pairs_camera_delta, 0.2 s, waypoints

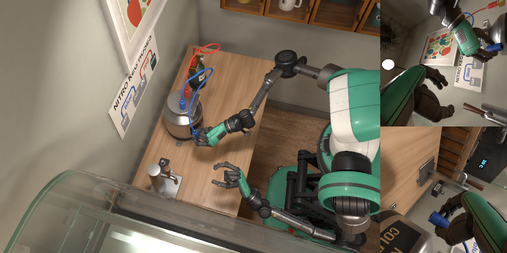R 30 33 1439, -81 -18 57, -41 86 -31, 19, tips 15 29 124, 22 64 125, 5 63 125, -10 43 56, -22 42 51. L 98 181 1293, -99 -12 5, -11 96 27, 42, tips 15 -18 125, 23 -75 126, 6 -75 126, -10 -40 66, -21 -39 60. Base. Camera 1441, -5 -49 -87

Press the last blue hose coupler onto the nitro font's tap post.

R: position x=-40 y=+28 z=-18 rotation rx=-0.8 ry=-9.3 rz=-1.7 grip=-15 thumb thumb_x=+3 thumb_y=+38 thumb_z=-17 index index_x=-2 index_y=-21 index_z=-8 middle middle_x=+0 middle_y=-19 middle_z=-10 ring ring_x=+0 ring_y=-1 ring_z=+0 little little_x=+0 little_y=+0 little_z=+1 | L: position x=+0 y=+0 z=+0 grip=-1 thumb thumb_x=+0 thumb_y=+0 thumb_z=+0 index index_x=+0 index_y=+0 index_z=+0 middle middle_x=+0 middle_y=+0 middle_z=+0 ring ring_x=+0 ring_y=+0 ring_z=+0 little little_x=+0 little_y=+0 little_z=+0 | base forward=+0 left=+0 turn_left=+0.0
